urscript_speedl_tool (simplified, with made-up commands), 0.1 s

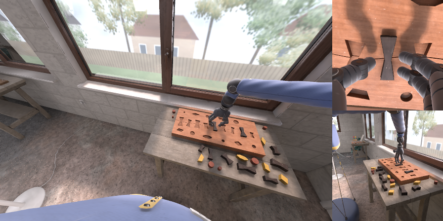R 402 719 560, -1 100 0, -97 -1 23, 40, tips 0 -33 176, 15 29 178, -15 29 178. Base. Camera 795, 0 71 71, 100 0 0

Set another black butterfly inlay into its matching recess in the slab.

speedl(in_tool([0.033, -0.184, -0.048, 0.00, 0.00, 0.00]), a=5)
rq_move(179)
set_thumb([0.000, 0.000, 0.000])
set_index([0.000, 0.000, 0.000])
set_middle([0.000, 0.000, 0.000])
set_base([0.000, 0.000, 0.00])
